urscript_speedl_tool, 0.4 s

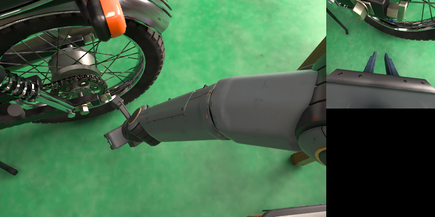R -186 789 243, -49 85 19, 75 30 59, 30. Camera 988, -3 92 39, 100 4 0

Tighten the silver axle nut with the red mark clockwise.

speedl(in_tool([0.003, -0.036, -0.017, -0.27, 0.19, -0.62]), a=5)
rq_move(195)
